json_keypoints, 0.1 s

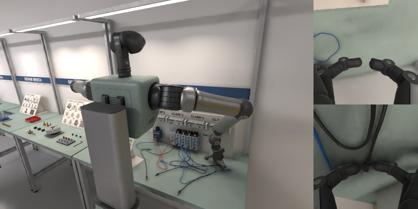R 481 -398 1, 22 -13 -97, 65 76 5, 22, tips 0 -19 128, 23 103 128, 0 20 131, -23 102 130. L 460 432 201, 7 -2 -100, 33 94 0, 11, tips 0 15 129, 23 -103 129, 0 -14 130, -23 -103 129. Base. Camera -587 -534 793, 83 47 -31, 48 -87 -5
{"right": {"points": [454.6, -382.4, 117.3, 467.7, -413.9, 0.4, 494.8, -382.3, 2.3], "thumb": [0.0, -19.1, 128.3], "index": [23.0, 103.4, 128.5], "middle": [0.0, 20.3, 131.1], "ring": [-23.0, 101.7, 130.1]}, "left": {"points": [451.9, 435.2, 320.7, 465.0, 447.1, 201.0, 454.5, 417.6, 201.0], "thumb": [0.0, 15.2, 128.7], "index": [23.0, -102.9, 128.9], "middle": [0.0, -13.8, 130.5], "ring": [-23.0, -102.9, 129.0]}, "base": [0.0, 0.0, 0.000]}

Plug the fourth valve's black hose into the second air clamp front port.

{"right": {"points": [450.2, -374.7, 113.7, 457.3, -411.2, -3.5, 494.2, -373.1, -1.0], "thumb": [0.0, -26.8, 131.8], "index": [23.0, 104.5, 127.3], "middle": [0.0, 23.5, 131.9], "ring": [-23.0, 102.7, 129.4]}, "left": {"points": [452.0, 434.7, 321.0, 465.1, 446.9, 201.3, 454.6, 416.9, 201.3], "thumb": [0.0, 15.5, 128.8], "index": [23.0, -103.0, 129.1], "middle": [0.0, -14.3, 130.8], "ring": [-23.0, -102.7, 128.9]}}
